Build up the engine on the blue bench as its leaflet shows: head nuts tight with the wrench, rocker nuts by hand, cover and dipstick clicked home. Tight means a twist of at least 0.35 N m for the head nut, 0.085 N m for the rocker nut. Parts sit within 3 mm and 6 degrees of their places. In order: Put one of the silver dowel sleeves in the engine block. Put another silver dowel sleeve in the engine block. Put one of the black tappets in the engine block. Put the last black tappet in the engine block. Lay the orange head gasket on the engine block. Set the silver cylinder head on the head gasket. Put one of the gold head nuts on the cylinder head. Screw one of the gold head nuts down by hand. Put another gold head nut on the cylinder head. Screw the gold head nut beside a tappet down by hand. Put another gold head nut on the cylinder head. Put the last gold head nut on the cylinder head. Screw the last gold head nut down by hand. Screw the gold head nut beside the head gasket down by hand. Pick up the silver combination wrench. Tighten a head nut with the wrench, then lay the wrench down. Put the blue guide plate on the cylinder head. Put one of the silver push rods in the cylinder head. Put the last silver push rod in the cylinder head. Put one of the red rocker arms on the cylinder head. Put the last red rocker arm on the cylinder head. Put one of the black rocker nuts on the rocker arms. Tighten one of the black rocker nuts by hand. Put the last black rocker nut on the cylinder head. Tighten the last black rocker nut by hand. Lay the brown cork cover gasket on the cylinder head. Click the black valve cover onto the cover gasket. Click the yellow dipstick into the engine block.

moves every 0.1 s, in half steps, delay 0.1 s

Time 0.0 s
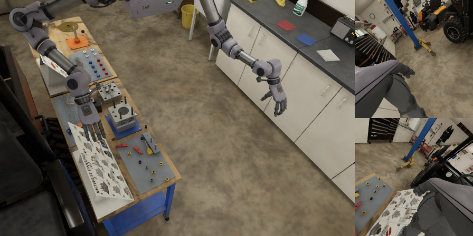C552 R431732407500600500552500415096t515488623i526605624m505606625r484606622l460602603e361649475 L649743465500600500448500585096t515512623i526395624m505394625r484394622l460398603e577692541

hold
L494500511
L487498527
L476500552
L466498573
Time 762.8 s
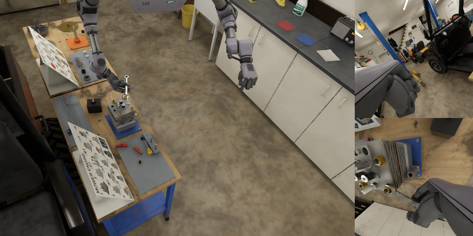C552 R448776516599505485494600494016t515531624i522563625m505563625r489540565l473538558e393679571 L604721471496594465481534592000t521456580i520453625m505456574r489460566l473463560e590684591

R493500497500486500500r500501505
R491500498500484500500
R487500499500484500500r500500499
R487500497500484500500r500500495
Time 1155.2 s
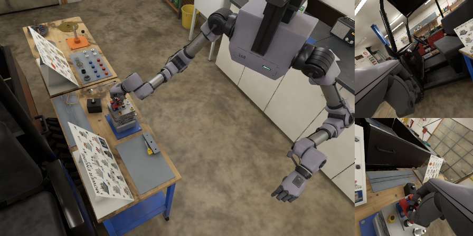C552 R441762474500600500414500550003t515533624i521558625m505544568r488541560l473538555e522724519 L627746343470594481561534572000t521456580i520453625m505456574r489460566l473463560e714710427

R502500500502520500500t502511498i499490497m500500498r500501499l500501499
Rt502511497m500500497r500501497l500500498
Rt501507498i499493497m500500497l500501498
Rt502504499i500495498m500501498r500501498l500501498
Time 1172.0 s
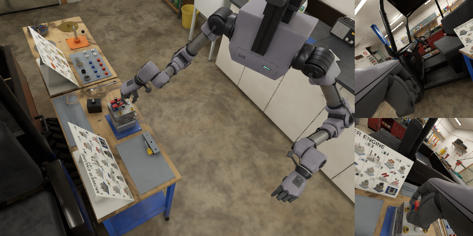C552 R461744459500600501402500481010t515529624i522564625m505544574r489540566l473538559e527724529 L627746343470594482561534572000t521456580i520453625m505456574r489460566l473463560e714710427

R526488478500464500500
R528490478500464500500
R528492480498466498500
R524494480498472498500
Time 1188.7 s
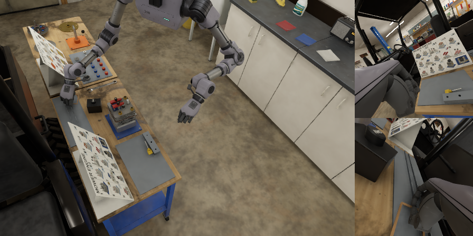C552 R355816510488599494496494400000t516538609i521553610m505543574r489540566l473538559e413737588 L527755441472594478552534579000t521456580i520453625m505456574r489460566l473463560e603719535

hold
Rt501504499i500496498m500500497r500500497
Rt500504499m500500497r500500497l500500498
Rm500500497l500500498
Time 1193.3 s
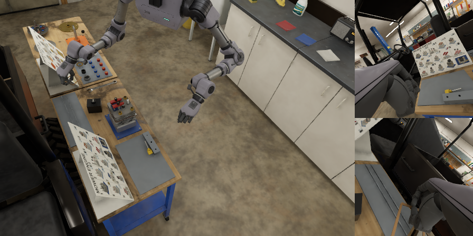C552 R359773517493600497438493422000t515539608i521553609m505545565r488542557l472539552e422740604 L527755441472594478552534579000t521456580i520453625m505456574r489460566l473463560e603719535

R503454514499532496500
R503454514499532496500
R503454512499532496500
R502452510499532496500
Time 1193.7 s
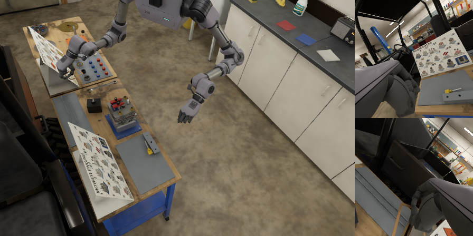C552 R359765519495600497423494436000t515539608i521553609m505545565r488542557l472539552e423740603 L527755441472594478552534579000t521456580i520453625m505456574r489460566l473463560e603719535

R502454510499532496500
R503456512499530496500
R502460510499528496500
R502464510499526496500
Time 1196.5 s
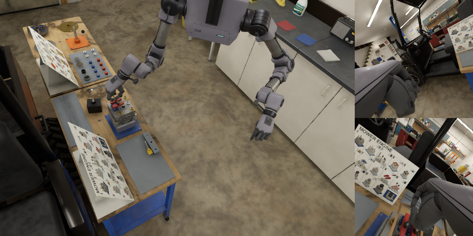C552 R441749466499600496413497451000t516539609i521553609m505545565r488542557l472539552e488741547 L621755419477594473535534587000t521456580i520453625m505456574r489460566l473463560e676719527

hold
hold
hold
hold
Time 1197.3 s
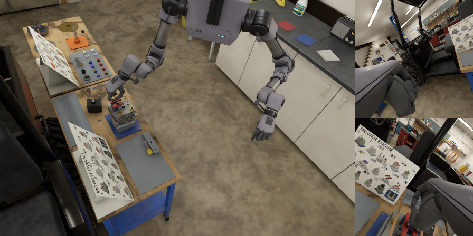C552 R441749466501600496413499451000t516539609i521553609m505545565r488542557l472539552e488740547 L622755419478594473535534588000t521456580i520453625m505456574r489460566l473463560e676719527

R479514509507508484500t502504497
R476516511509510484500
R475516509511510483500
R475514509508510482500
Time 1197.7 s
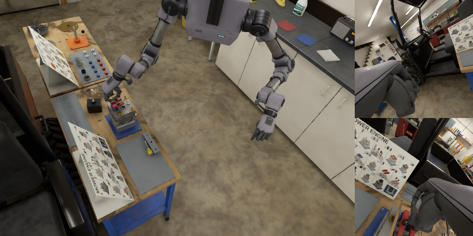C552 R437752468511599502410511457000t516539608i521553609m505545565r488542557l472539552e479738548 L622755419477594473535534588000t521456580i520453625m505456574r489460566l473463560e676719527

R476514511508510482500
R476514513509510484500
R478516511509508484500
R481520506507508486500
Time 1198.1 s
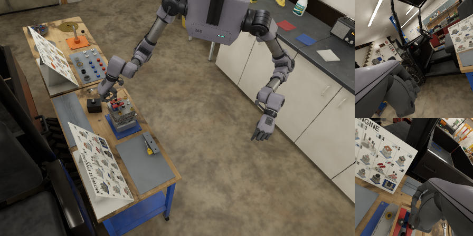C552 R433755471524597507410525464000t516539608i521553609m505545565r488542557l472539552e470734548 L622755419477594473535534588000t521456580i520453625m505456574r489460566l473463560e676719527

R485524505506506489500
R493526504505504493500
R497524503
R500520500
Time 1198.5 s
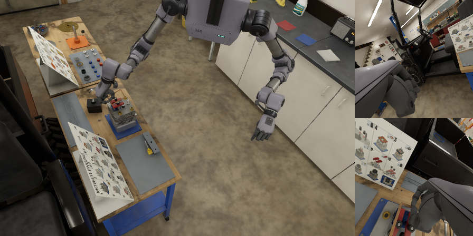C552 R430760472532594509411533469000t516539608i521553609m505545565r488542557l472539552e466731548 L622755419477594473535534588000t521456580i520453625m505456574r489460566l473463560e676719527

R500514500
R500508500
hold
hold
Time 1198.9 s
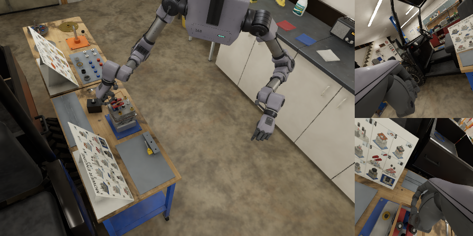C552 R430763472531595509411533469000t516539608i521553609m505545565r488542557l472539552e467732548 L622755419477594473535534588000t521456580i520453625m505456574r489460566l473463560e676719527

hold
hold
hold
hold
R498500500
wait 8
R502500500498498502500
R502502502495498507500
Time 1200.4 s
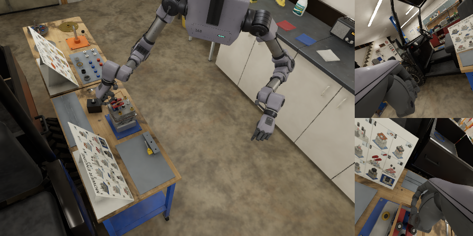C552 R430763472531595509411533469000t516539608i521553609m505545565r488542557l472539552e467732548 L622755419477594473535534588000t521456580i520453625m505456574r489460566l473463560e676719527

R502506502494498511500
R502506502493498516500
R502508502491496516500
R502508502493496514500
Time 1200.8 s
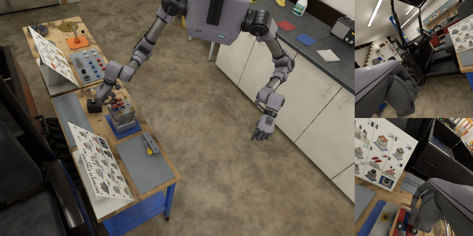C552 R430764472524597506409525467000t516539608i521553609m505545565r488542557l472539552e470734551 L622755419477594473535534588000t521456580i520453625m505456574r489460566l473463560e676719527

R502512502496498509500
R500514500497500505500
R500512500
R500508500
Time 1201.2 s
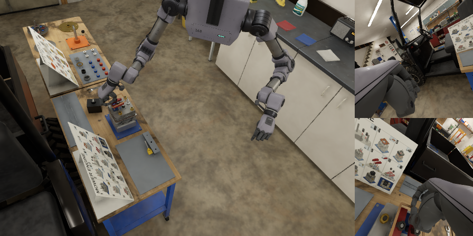C552 R430766472517599503408517464000t516539608i521553609m505545565r488542557l472539552e473736554 L622755419478594473535534588000t521456580i520453625m505456574r489460566l473463560e676719527

hold
hold
hold
hold
hold
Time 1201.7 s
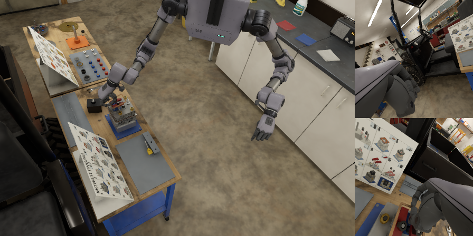C552 R430767472517599503408517464000t516539608i521553609m505545565r488542557l472539552e474736554 L622755419477594473535534588000t521456580i520453625m505456574r489460566l473463560e676719527

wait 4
R500500502
hold
Rt500503499i500497499
Rt500501500i500499500
Rt500499500i500501500
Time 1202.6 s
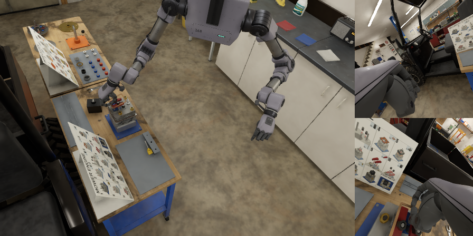C552 R430767472517599503408517464000t516539608i521553610m505545565r488542557l472539552e474736554 L622755419477594473535534588000t521456580i520453625m505456574r489460566l473463560e676719527

hold
Rt500498500i500502500
Rt500496500i501505500m500499503r500499503l500499502
Rt500494500i501507500m500499506r500499505l500499504
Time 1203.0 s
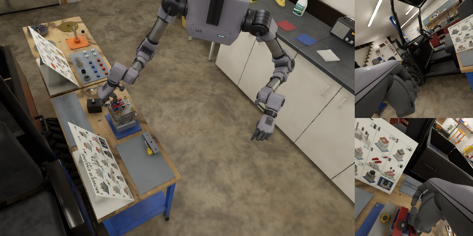C552 R430767472517599503408517464000t516537608i522554610m505544565r488542558l472539552e474736554 L622755419477594473535534588000t521456580i520453625m505456574r489460566l473463560e676719527

Rt500496500m500499507r500499506l500498505
Rm500500506r500499505l500499505
hold
Rr500500502
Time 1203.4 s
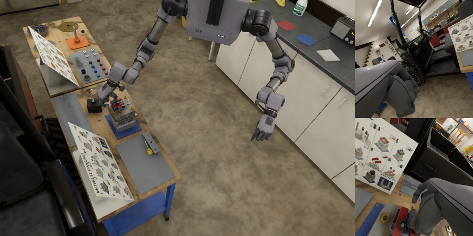C552 R430767472517599503408517464004t516533608i522561610m505543573r489540564l473537558e474736554 L622755419477594473535534588000t521456580i520453625m505456574r489460566l473463560e676719527

Rm500500501l500500501
Rr500500501
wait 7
R500492498
R498484498
R498472498
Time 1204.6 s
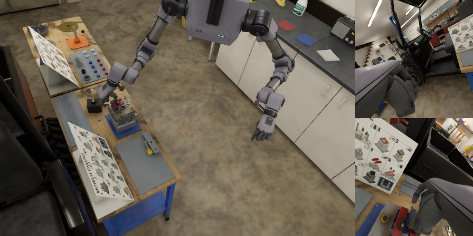C552 R430766472517599503408517464004t516532608i522561610m505543574r489540566l473537559e474736554 L622755419477594473535534588000t521456580i520453625m505456574r489460566l473463560e676719527

R500466502t499498500i500502500
R501460504t500494500i501505500
R502460508500498500500t500498500i500501500
R505474513t500496500i500503500
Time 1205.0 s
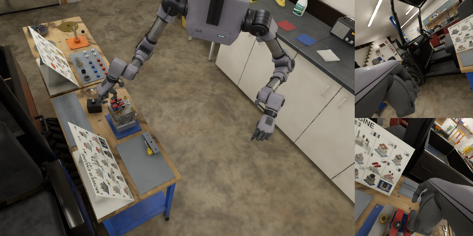C552 R430759472517599503408517464009t516529608i522564610m505543574r489540566l473537559e471734554 L622755419477594473535534588000t521456580i520453625m505456574r489460566l473463560e676719527

R510490518498498500500t500495500i501505500
R516500527495496503500t500491500i501509500
R521498532493494504500t500492499i501511500
R522498536493494504500t500489503i501511503
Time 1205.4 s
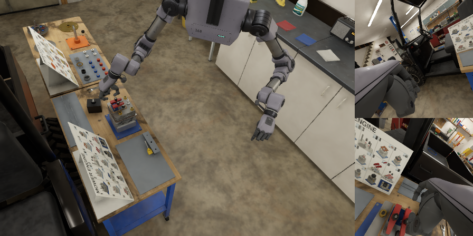C552 R433756478515599500409513461021t516521608i523572610m505543574r489540566l473537559e468733563 L622755419477594473535534588000t521456580i520453625m505456574r489460566l473463560e676719527

R522498536492496502500t500489507i501509507
R522500536492496502500t500487513i501511512
R522500538493494504500t500489513i501511513
R523500540493494504500t500491509i501508508
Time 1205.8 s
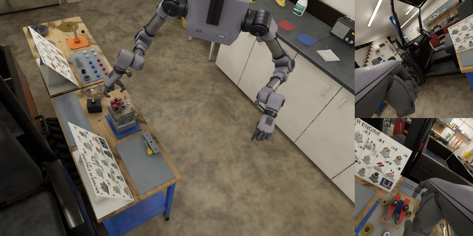C552 R437756484513599496410510458041t515508618i524585620m505543574r489540566l473537559e467730573 L622755419477594473535534588000t521456580i520453625m505456574r489460566l473463560e676719527

R524498538491494504500t500495503i500506503
R524498538490494502500
R524498538492494502500t500497500
R519498533495496503500
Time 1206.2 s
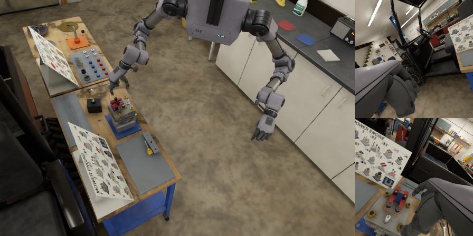C552 R442756492510599490412505453051t515502624i525593626m505543574r489540566l473537559e464722588 L622755419477594473535534588000t521456580i520453625m505456574r489460566l473463560e676719527

R518498527495496503500
R515500521494496501500
R509500514
R504508507
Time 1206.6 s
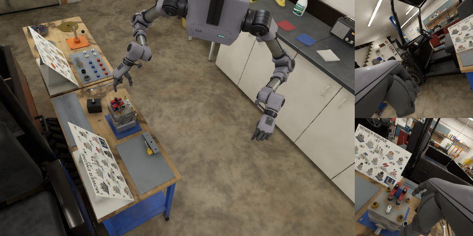C552 R445755497509599486413501451054t515499624i525593626m505543574r489540566l473537559e461713598 L622755419477594473535534588000t521456580i520453625m505456574r489460566l473463560e676719527

R502516502
R502526500
R502532498
R502536498
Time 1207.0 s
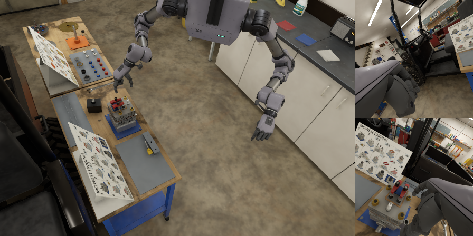C552 R446759498509599486413501451054t515499624i525593626m505543574r489540566l473537559e464715599 L622755419477594473535534588000t521456580i520453625m505456574r489460566l473463560e676719527

R500538498
R500536498
R500536498
R502534498
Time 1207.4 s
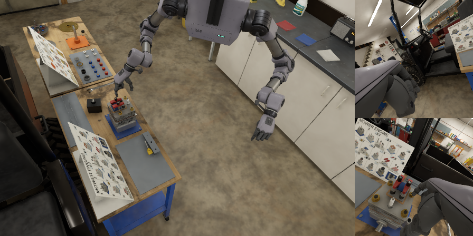C552 R446767497509599486413501451054t515499624i525593626m505543574r489540566l473537559e474722598 L622755419478594473535534588000t521456580i520453625m505456574r489460566l473463560e676719528

R500530500
R502524500
R502514500
R500508500
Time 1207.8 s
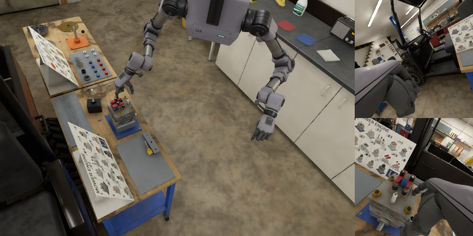C552 R446772497509599486413501451054t515499624i525593626m505543574r489540566l473537559e479726597 L622755419478594473535534588000t521456580i520453625m505456574r489460566l473463560e676719528

hold
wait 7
R500502500
R500506500
R502506500
